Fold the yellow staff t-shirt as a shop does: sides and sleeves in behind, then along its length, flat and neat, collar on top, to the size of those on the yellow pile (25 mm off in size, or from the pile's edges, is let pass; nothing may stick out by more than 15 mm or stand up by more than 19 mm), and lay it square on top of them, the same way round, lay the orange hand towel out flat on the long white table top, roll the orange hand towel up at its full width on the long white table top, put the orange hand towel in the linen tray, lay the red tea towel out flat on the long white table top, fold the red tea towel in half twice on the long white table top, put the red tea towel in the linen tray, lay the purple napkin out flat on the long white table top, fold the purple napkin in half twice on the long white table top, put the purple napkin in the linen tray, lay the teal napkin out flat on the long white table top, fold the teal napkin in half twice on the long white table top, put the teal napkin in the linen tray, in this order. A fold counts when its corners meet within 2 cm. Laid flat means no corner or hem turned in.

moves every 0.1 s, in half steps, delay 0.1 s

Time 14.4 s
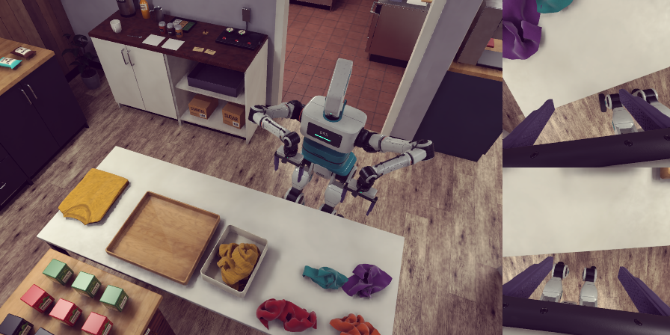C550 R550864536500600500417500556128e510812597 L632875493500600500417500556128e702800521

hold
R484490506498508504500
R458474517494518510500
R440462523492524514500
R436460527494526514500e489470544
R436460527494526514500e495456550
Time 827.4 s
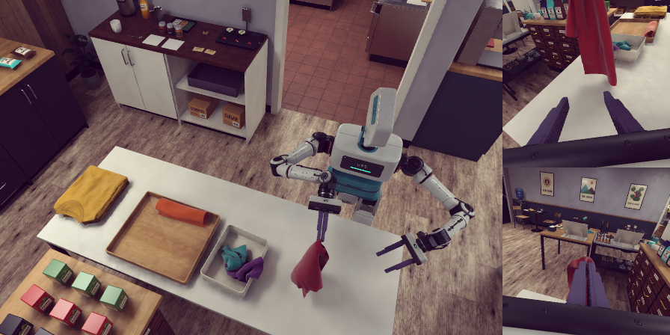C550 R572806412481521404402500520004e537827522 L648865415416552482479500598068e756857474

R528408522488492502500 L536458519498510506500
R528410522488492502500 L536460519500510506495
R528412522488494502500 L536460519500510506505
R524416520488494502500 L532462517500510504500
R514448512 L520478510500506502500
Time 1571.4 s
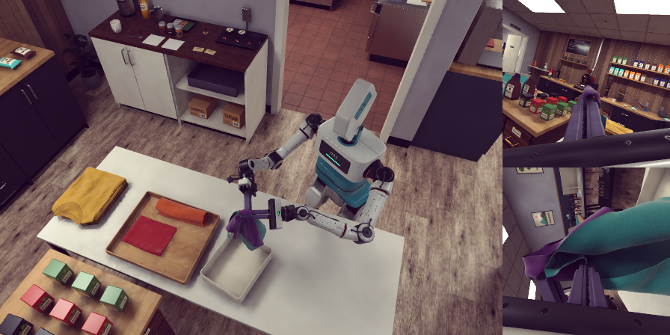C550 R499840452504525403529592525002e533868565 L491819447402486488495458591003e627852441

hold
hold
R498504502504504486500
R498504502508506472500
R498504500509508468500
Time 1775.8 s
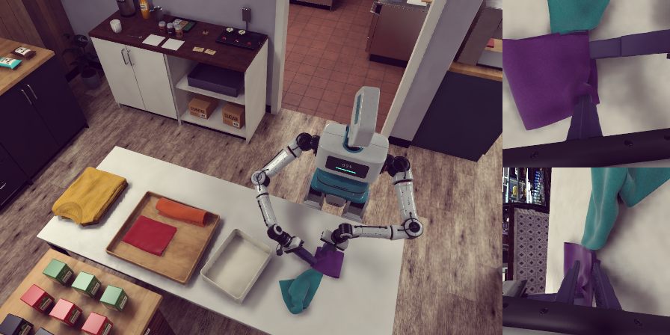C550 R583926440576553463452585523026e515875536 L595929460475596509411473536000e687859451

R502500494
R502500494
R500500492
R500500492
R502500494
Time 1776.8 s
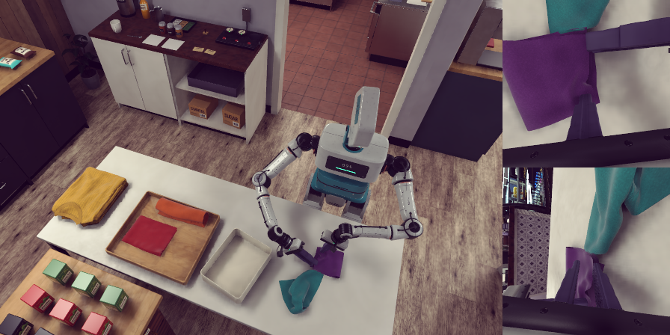C550 R583924438576553463452585523026e515874535 L595929460475596509411473536000e687859451

hold
hold
hold
R492490508
R482482516
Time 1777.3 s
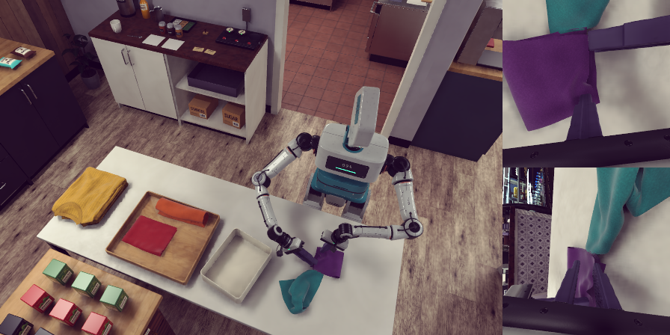C550 R582922438576553463452585523026e514874535 L595929460475596509411473536000e688859451

R478478518
R478478516
R478480516
R480482516
R488488510
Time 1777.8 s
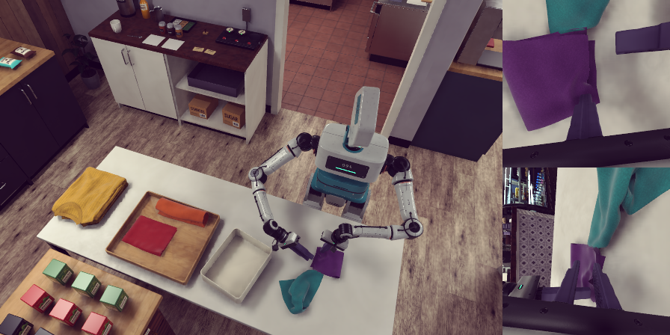C550 R577916443576553463452585523026e509871541 L595929460475596509411473536000e688859451

hold
R500500500
hold
R502502498
R508508494
R516516488
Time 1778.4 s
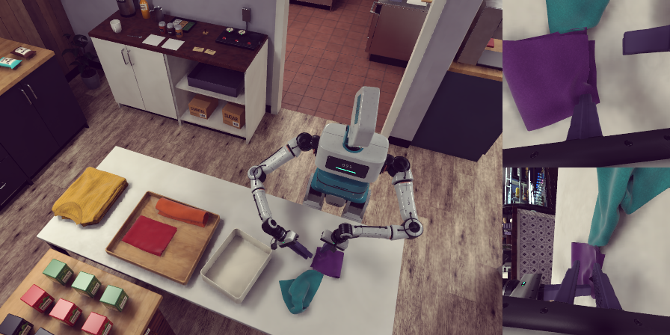C550 R576916443576553463452585523026e510871541 L595929460475596509411473536000e687859451

R520522486
R520522486
R520520486
R518520486
R512518490
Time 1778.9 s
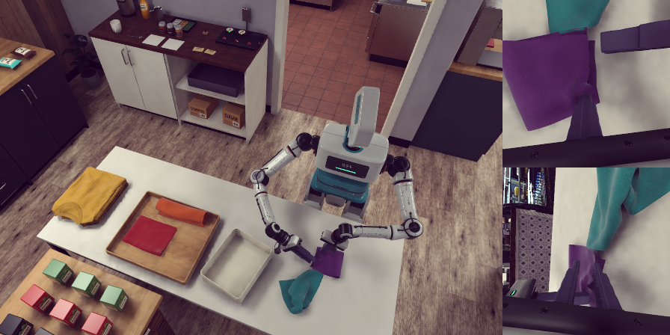C550 R582922439576553463452585522026e514874536 L595929460475596509411473536000e687859451

R504516496
R502516500
R502514500e502500498
R502508502
R502500504
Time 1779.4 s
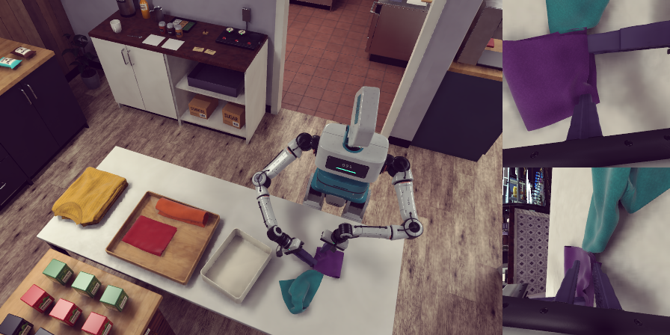C550 R583926438576553463452585523026e515875535 L595929460475596509411473536000e687859451

R502500508
R502500508
R504500508
R504500508
R502500508
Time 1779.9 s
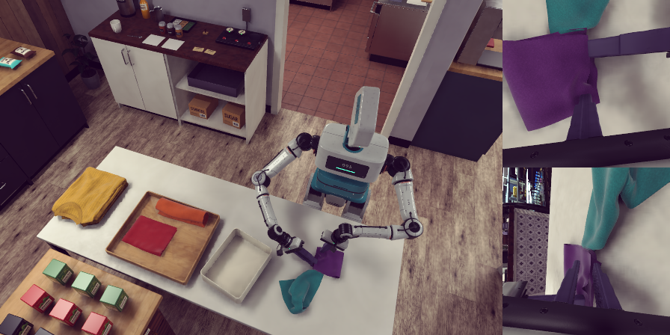C550 R584926440576553463452585523026e514875537 L595929460475596509411473536000e687859451

R502502508
R504502508
R504498508
R500492506
R498486504
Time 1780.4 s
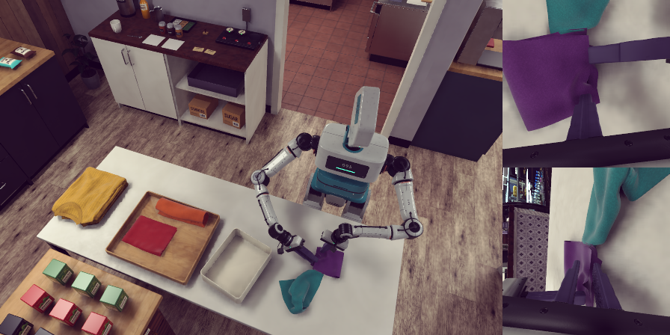C550 R585926442576553463452585523026e513875539 L595929460475596509411473536000e687859451

R498484504
R496486506500500498500
R496492512498502494500
R498500520496502490500
R498504524494502490500
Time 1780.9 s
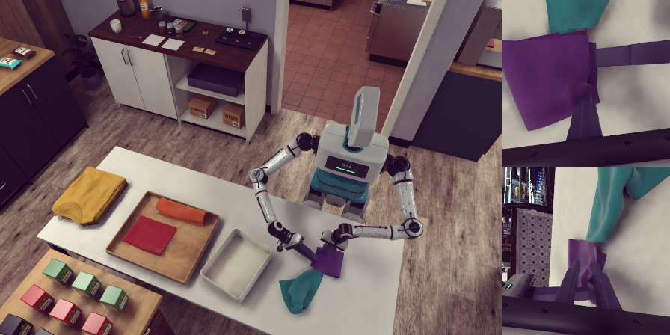C550 R584923445577551462454586522026e512875543 L595929460475596509411473536000e688859451

R496504524494502488500
R496504522496504488500
R496504522496504490500
R500502514
R500500504498500498500
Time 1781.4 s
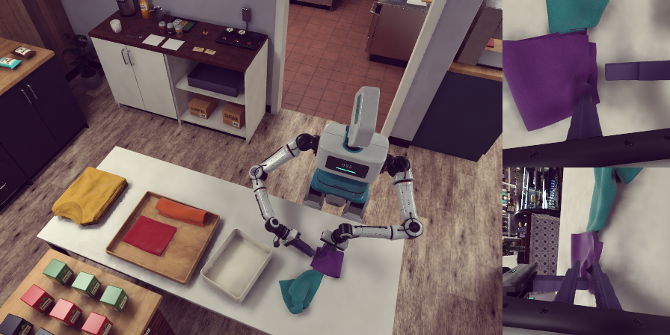C550 R583924451581541458463591519026e511879551 L595929460475596509411473536000e688859451

R500500500
hold
hold
R502498492504498504500 L502480496
R502496484506496510500 L502458490
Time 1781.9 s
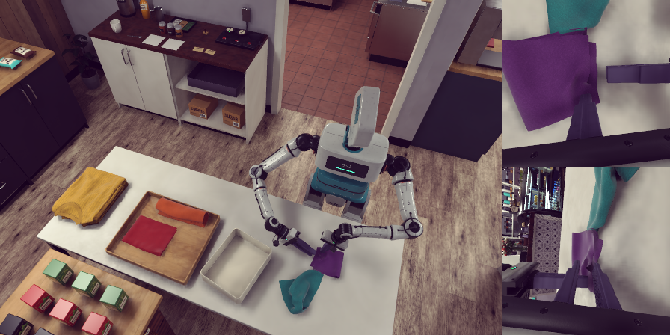C550 R583924451581541458463591519026e511879550 L595929460475596510411473536000e688858451

R502492480506496512500 L502448488
R502494482506496512500 L502452486
R500498484504496510500 L491470466e492478494
R500502484 L483490442e480484496
R498502484500500502500 L477500434
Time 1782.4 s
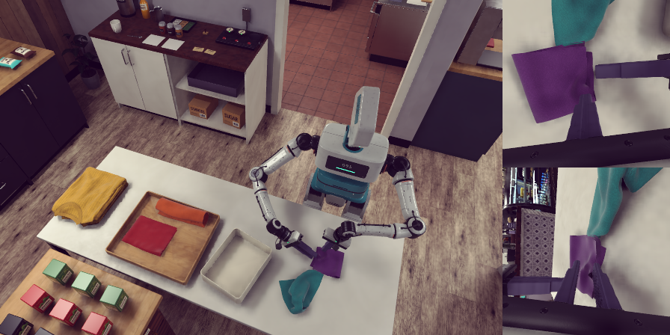C550 R583922446578551463454586522026e512875542 L594918453475596509411473536000e686853449

R498502484 L475500434
R498502484500502502500 L475500432
R500502484502500502500 L473498432
R500502484502500502500 L473500432
R500502486500500502500 L475502436
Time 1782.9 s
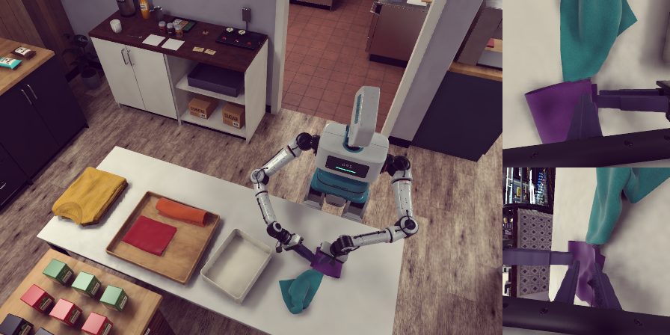C550 R583923442577552463453585523026e514875538 L587917434475596510411473536000e675852450

R500506492500500502500 L483518458
R500510496e498496494 L492534480
R500510498e498498496 L496544490e490516504
R500508500 L496542494e490512504
R500508500 L496528496
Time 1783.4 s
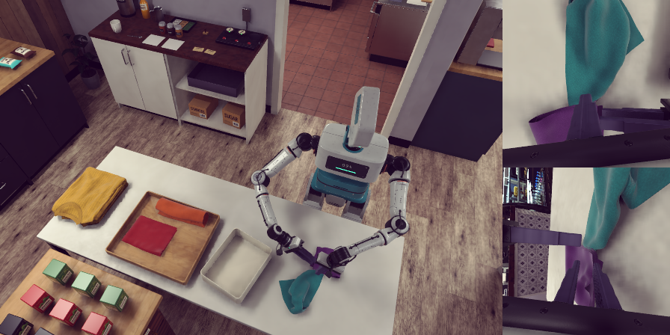C550 R583925440577553463452585523026e514875537 L584925426475596510411473536000e668855452

L500516498
R500502500 L500508498
L500508500
hold
hold
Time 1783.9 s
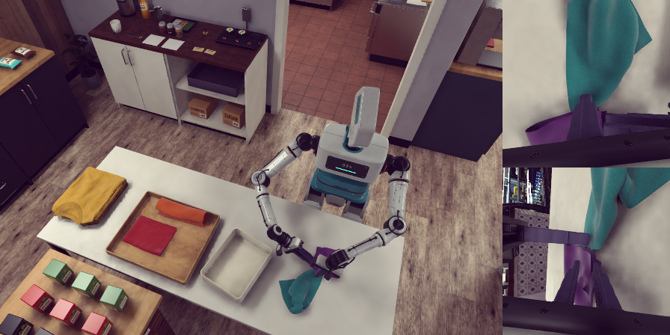C550 R583926440577553463452585523026e514875536 L583929426475596509411473536000e668856452

hold
L502504500
hold
R500500498 L498504502
R500500496 L496504502
R498500496 L496504502
R498500494 L496504504
L494504504
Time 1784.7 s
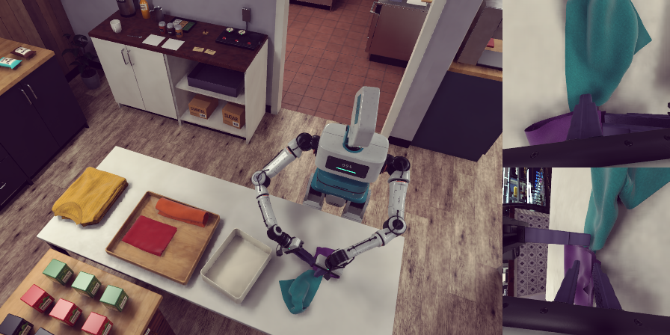C550 R583926440577553463452585523026e515875536 L583929426475596509411473536000e667856452

R500500494 L494504504
R498500494 L494504504
R498502494 L494504504
R498502494 L494504504
L494504502
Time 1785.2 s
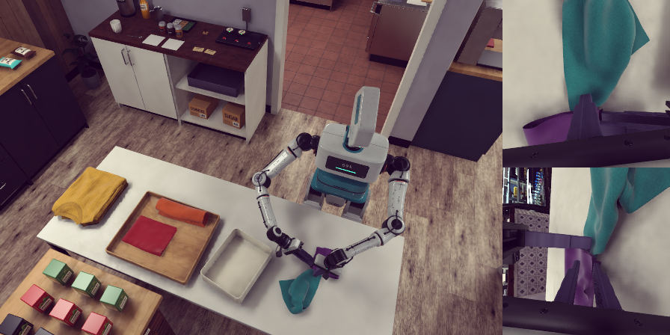C550 R583926438577553463452585523026e515875535 L581929427475596509411473536000e666856453

R498500496 L494504502
R498500494 L494504504
hold
hold
hold
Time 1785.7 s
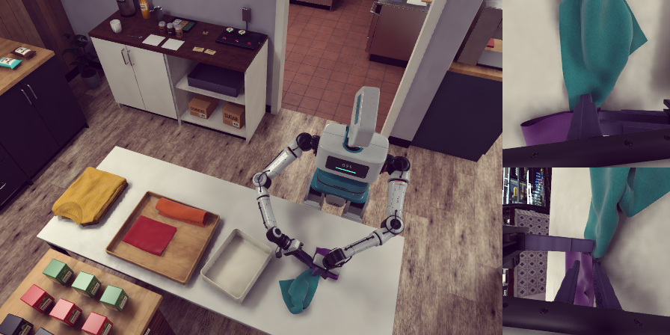C550 R582926437576553463452585523026e516875534 L580929427475596509411473536000e665856453

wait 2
R500496500
R498490500
R496486500
R494486502
R488488508500502500500
R482488514
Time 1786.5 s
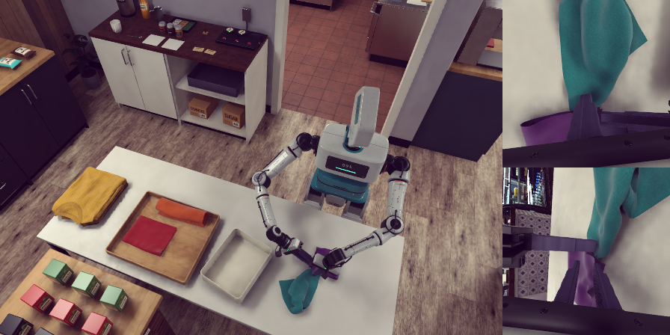C550 R581923438576553463452585523026e514874536 L580929427475596509411473536000e665856453

R478490518500502500500
R476490518500504500500
R476492518
R478492516500502500500
R488494510
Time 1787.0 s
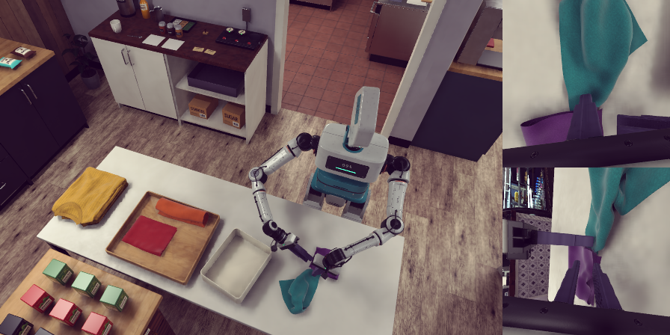C550 R575920443575553461453585524026e509872542 L580929427475596509411473536000e665856453

hold
hold
hold
R494494496 L500496500
R488486490502500502500 L500486498
R486482488504500504500 L500480494
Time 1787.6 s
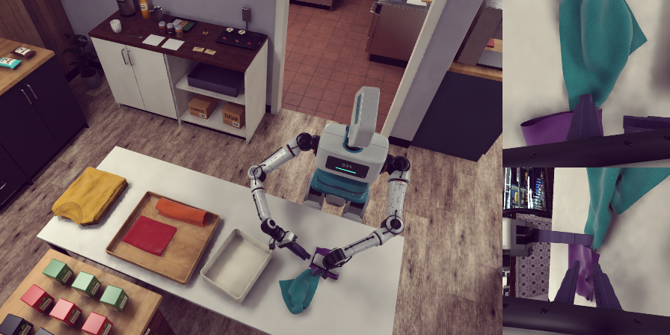C550 R573919443575553460453585524026e509871542 L580928427475596509411473536000e665856453

R488482490502500506500 L502478494
R484482488502500506500 L508472490
R480484484504500508500 L516462488
R480484480504500508500 L520458486
R480484482504500508500 L518462486
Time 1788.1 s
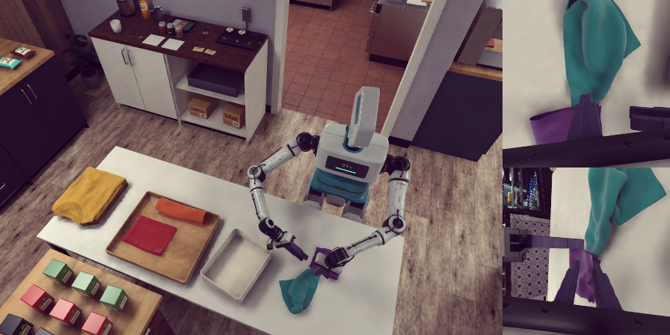C550 R569914439571559462448581527026e509866538 L583920424475596509411473536000e668852451

R488490490 L510478492
L504494498
hold
R500500500
hold
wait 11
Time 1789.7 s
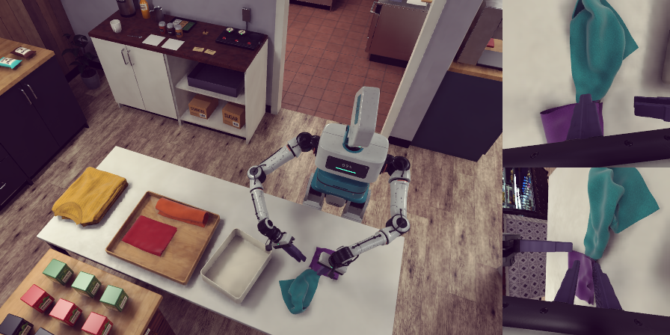C550 R566912437570561463446579528026e509865536 L584916423475596509411473536000e669850451

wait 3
R502504502498498496500 L492506502498500494518
R504510506496498492500e500508508 L484512504496500488536
R506514508496498488500 L480514504496500486500
R504512508494498488500 L482512504494500486540
R506512508494496490500 L482514506494500486540
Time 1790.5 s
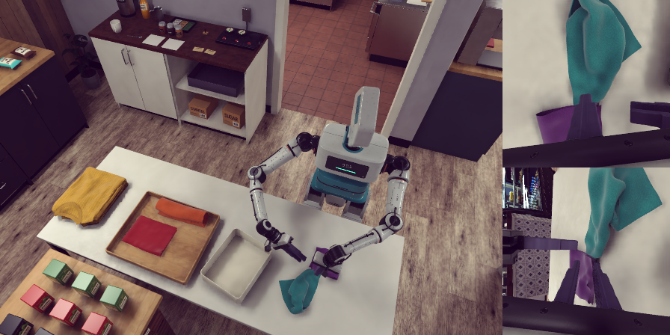C550 R568914439575555462451584524026e509868538 L581919424484599506409483537018e659849453

R506510508494498490500 L482514504494500486535
R508510506496498490500 L490518502
R508512504496500490500 L498522502
R510518504498500490500 L502526500
R510524508498500488500 L498526498
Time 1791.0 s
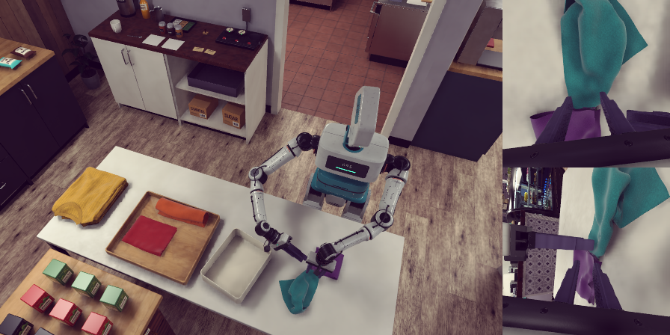C550 R569915440578548461456587520026e510871540 L579924425490599504408490537053e652850456

R512526508498500484500 L496526498
R512524508496498480500 L498524498
R508504502 L500512500
hold
hold
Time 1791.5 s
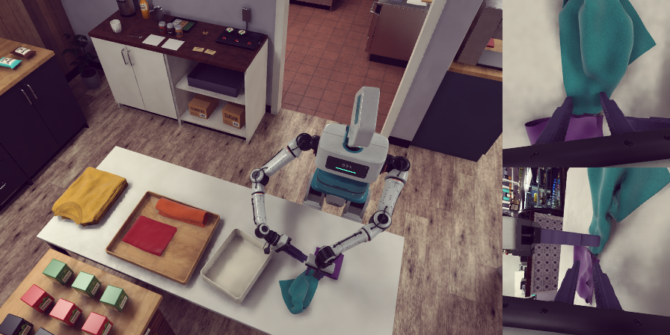C550 R571919441582541461463591517026e513876541 L578928425490599504408490537053e651853457

L500502500500500500490
L500502500500500500490
L500500500500500500490
hold
hold
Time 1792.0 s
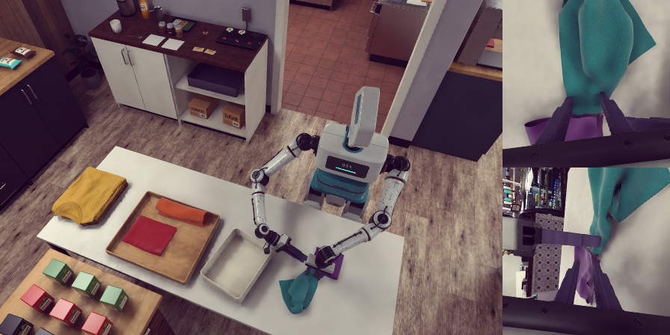C550 R571919441582541460463591517026e513876541 L578928425490599504408490537043e651853457

L500500500500500500503
L500500500500500500494
hold
hold
hold
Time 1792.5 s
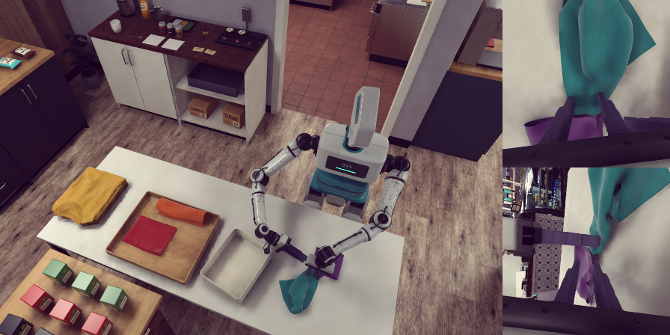C550 R571919441582541460463591517026e513876541 L578928425490599504408490537037e651853457

hold
hold
L500502500500500500492
hold
hold
hold
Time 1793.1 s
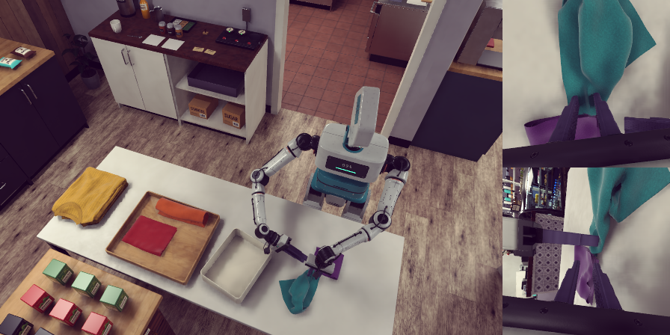C550 R571919441582541460463591517026e513876541 L578929425490599504408490537029e651853458

L500500500500500500492
hold
hold
hold
L500500500500500500493
hold
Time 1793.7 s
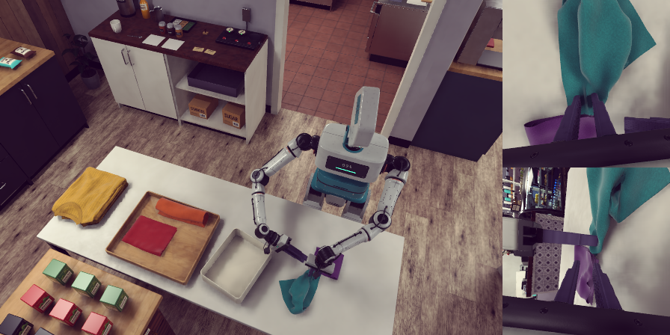C550 R571919441582541460463591517026e513876541 L578929425490599504408490537014e651853458

hold
hold
L500500500500500500494
hold
L500502500
hold
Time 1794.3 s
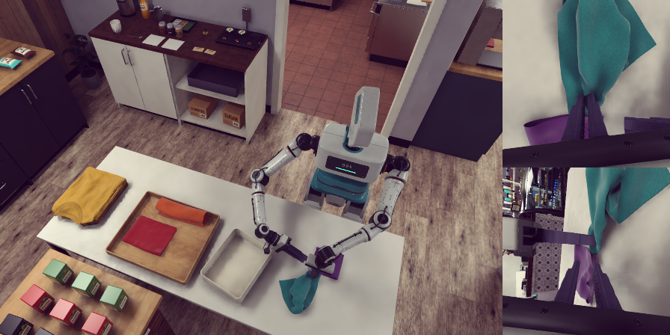C550 R571919441582541460463591517026e513876541 L578929425490599504408490537007e651853458

hold
hold
L500498500500500500497
hold
hold
L500500500500500500506
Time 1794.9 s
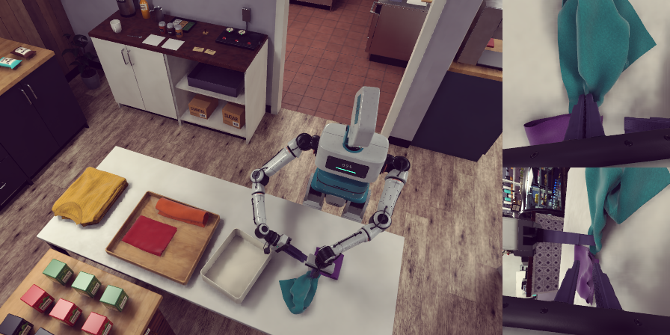C550 R571919441582541460463591517026e513876541 L578929425490599504408490537002e651853458

hold
hold
hold
hold
L500498500
L500492500
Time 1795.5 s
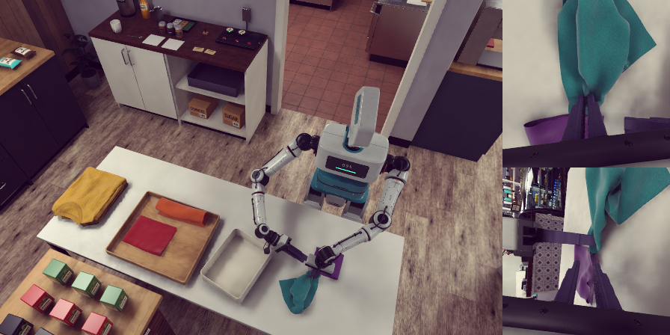C550 R571919441582541460463591517026e513876541 L578929425490599504408490537006e651853457

L502484502e506484494
L504480502e508482492
L504480502e508488494
L502480502e508492494
L502478502
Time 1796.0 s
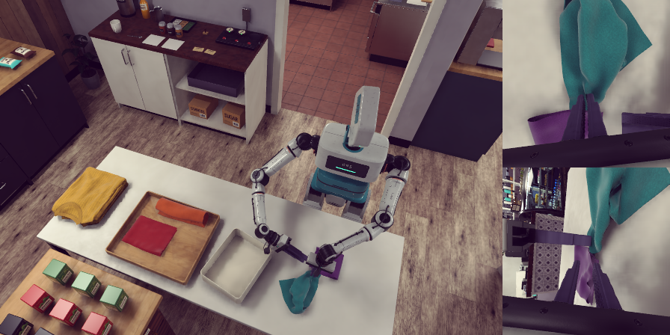C550 R571919441582541460463591517026e513876541 L579924425490599504408489537006e653849456

L502480504
L502482502
L502490500
hold
hold
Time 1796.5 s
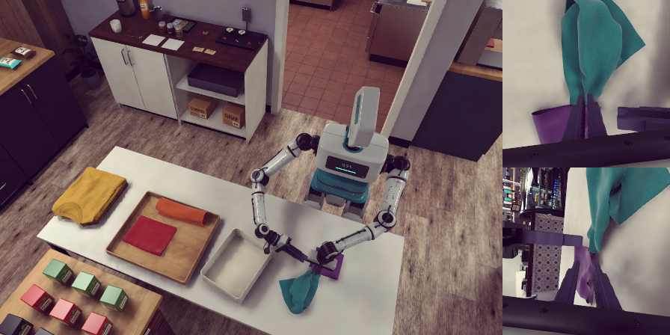C550 R571919441582541460463591517026e513876541 L579920426490599504408489537006e654848455

L498502500500500500510
L496504500500500500519
L496504500
L496506498
L498512498
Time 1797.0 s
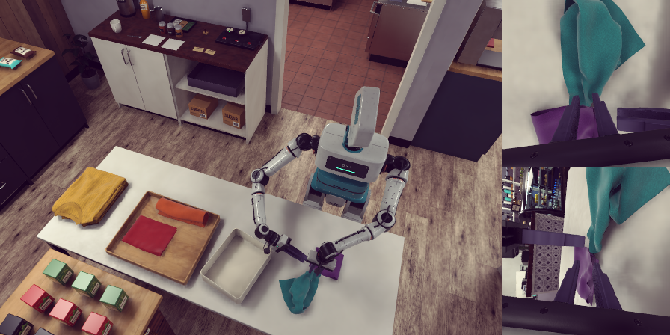C550 R571919441582541460463591517026e513877541 L578921425490599504408489537025e653848455

L498518500
L500522500
L500522500
L500522500
L500520500
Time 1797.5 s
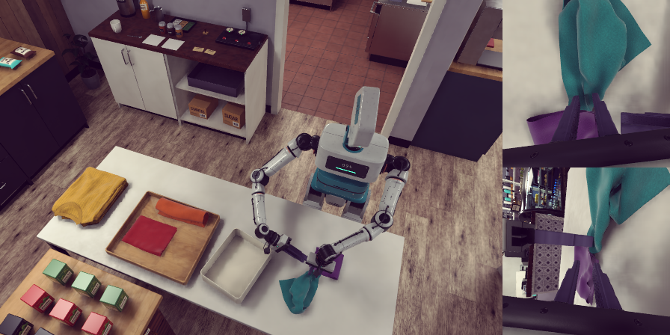C550 R571919441582541460463591517026e513877541 L578926425490599504408490537025e652851457

L500512500
hold
hold
L500500500500500500493
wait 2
L500500500500500500504
hold
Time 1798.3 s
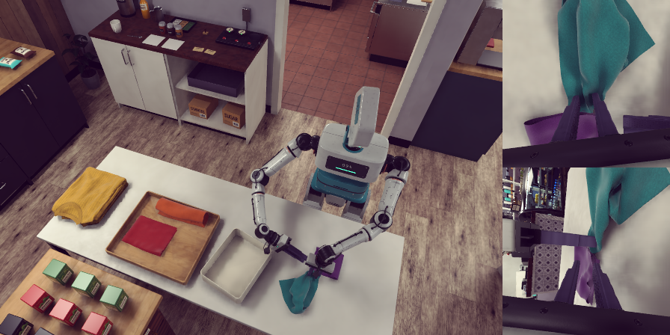C550 R571919441582541460463591517026e513877541 L578928425490599504408489537018e652852457

hold
L500500500500500500494
hold
hold
hold
hold
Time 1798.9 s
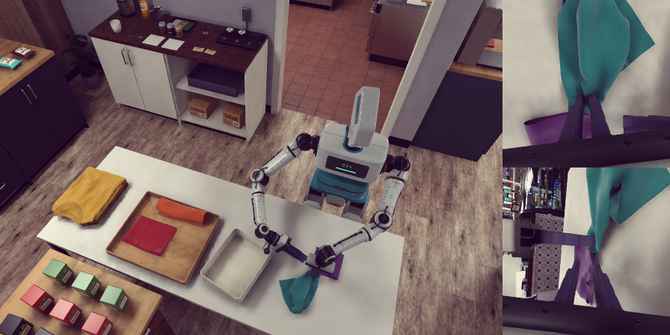C550 R571919441582541460463591517026e513877541 L578928425490599504408489537012e652852457

hold
L500500500500500500496
hold
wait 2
L500500500500500500495
hold
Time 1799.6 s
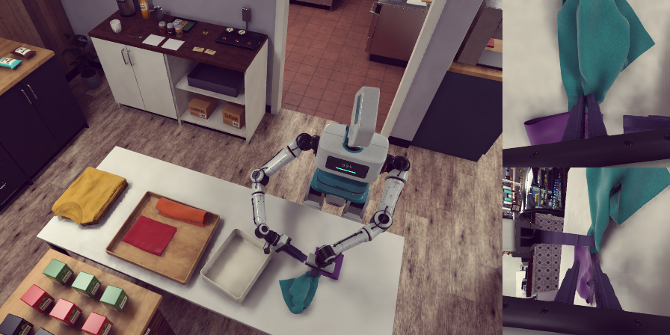C550 R571919441582541460463591517026e513877541 L578928425490599504408489537002e652852457

hold
hold
L502496502
L502490502
L502484502
L502482502
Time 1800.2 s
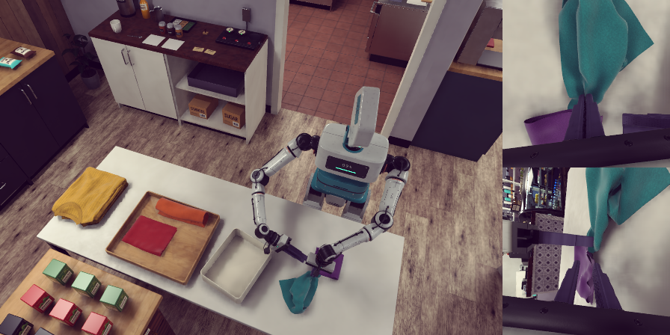C550 R571919441582541460463591517026e513877541 L579926426490599504408489537002e653851456

L502482502
L502482502
L502482502
L502482502
L502486502
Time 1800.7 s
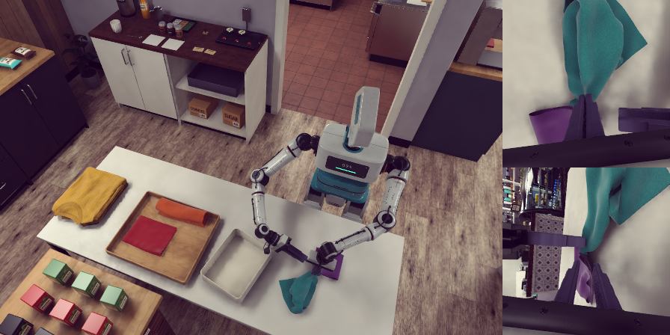C550 R571919441582541460463591517026e513877541 L579921426490599504408489537002e655849455

hold
hold
hold
hold
R506502502500502500494
R510502504500502498487
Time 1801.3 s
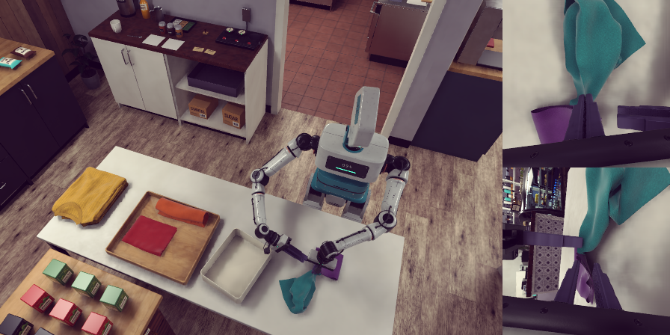C550 R572919441582541460463591517026e513877541 L579920426490599504408489537002e655849455

R512504504498502498500
R514504504498502498482
R512506504500502498500
R512504504500502498490
R512504504498502498500
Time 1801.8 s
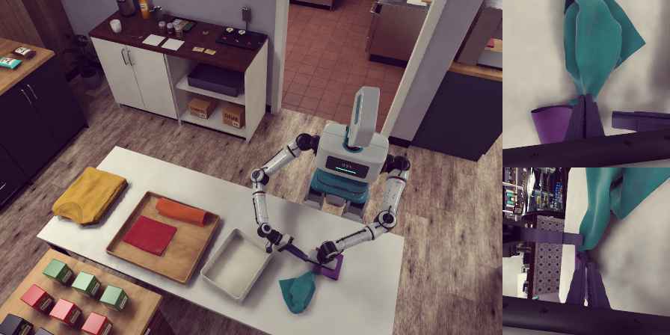C550 R575921442582539458465592517000e513878543 L579920426490599504408489537002e655849455

R512504504498504498500
R512502500500502498500
R512502496
R514502494
R514500494
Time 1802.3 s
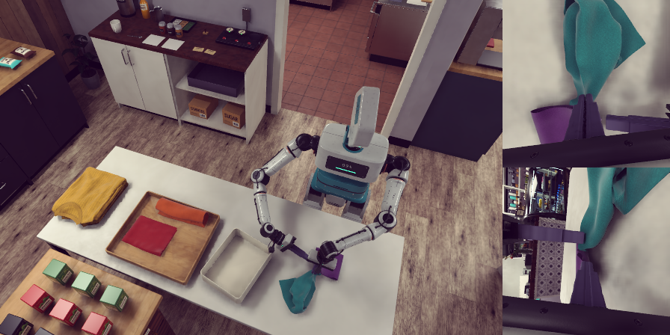C550 R579921442582537457467593517000e514880543 L579920426490599504408489537002e655849455

R510498494
R506500494
R504500494
R506498496
R506498496
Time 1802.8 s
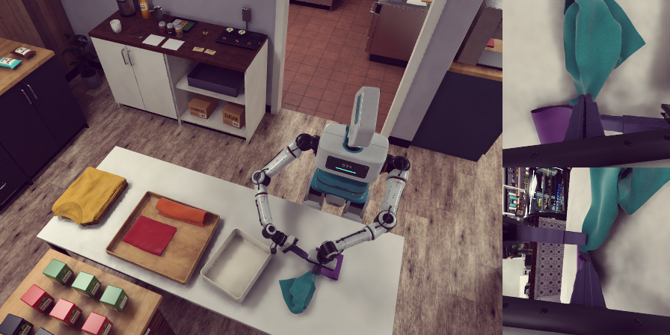C550 R581921440582538457467593517000e515880542 L579920426490599504408489537002e655849455

R506500496
R506500494
R506500494
R506498496
R504498496
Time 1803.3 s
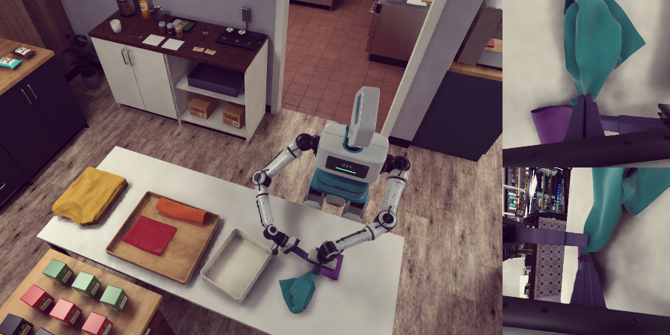C550 R582921439582538457467593517000e516880541 L579920426490599504408489537002e655849455

R506498496
R506500496
R506500496
R506500496
hold
